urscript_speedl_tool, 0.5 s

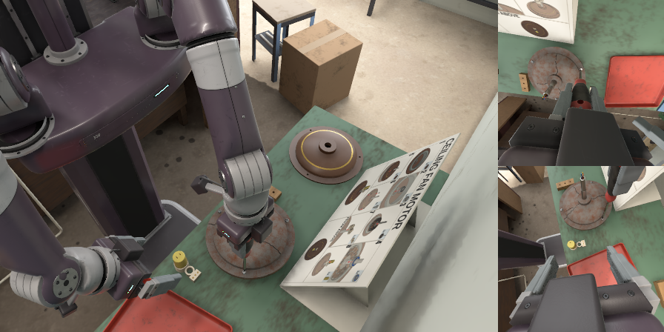R -174 659 274, 39 82 42, 73 0 -68, 94. L -6 658 314, 0 100 0, -65 0 -76, 33. Base. Camera 865, 0 80 60, 100 0 0

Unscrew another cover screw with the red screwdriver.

speedl(in_tool([0.000, 0.000, 0.000, 0.00, 0.00, 0.00]), a=5) # right
rq_move(0) # right
speedl(in_tool([-0.007, 0.009, -0.001, 0.01, 0.01, 1.46]), a=5) # left
rq_move(192) # left
set_base([0.000, 0.000, 0.000])
